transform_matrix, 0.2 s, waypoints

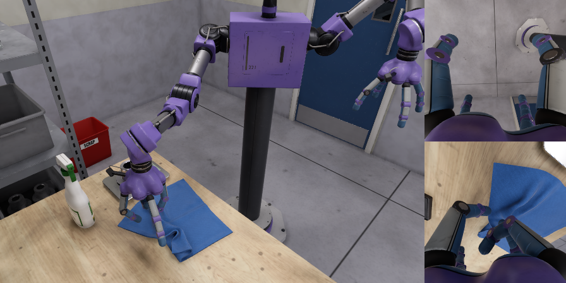R 796 -418 78, 10 -2 -99, -53 85 -7, 31, tips 0 -26 176, -25 0 113, 0 24 178, -140 0 160. L 444 405 300, 0 0 -100, 0 -100 0, 195, tips 0 110 179, 110 0 179, 0 -110 179, -110 0 179. Camera 1447 -177 816, -82 -4 -57, -5 100 0
right matrix: -0.844 -0.526 0.102 0.796 -0.530 0.848 -0.017 -0.418 -0.077 -0.069 -0.995 0.078; gripper: 0.031; thumb: 0.000 -0.026 0.176; index: -0.025 0.000 0.113; middle: 0.000 0.024 0.178; ring: -0.140 0.000 0.160
left matrix: 1.000 0.000 0.001 0.444 0.000 -1.000 -0.001 0.405 0.001 0.001 -1.000 0.300; gripper: 0.195; thumb: 0.000 0.110 0.179; index: 0.110 0.000 0.179; middle: 0.000 -0.110 0.179; ring: -0.110 0.000 0.179

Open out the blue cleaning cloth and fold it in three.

right matrix: -0.854 -0.511 0.102 0.793 -0.515 0.857 -0.019 -0.432 -0.077 -0.069 -0.995 0.079; thumb: 0.000 -0.027 0.176
left matrix: 1.000 0.000 0.000 0.444 0.000 -1.000 0.000 0.405 0.000 0.000 -1.000 0.299
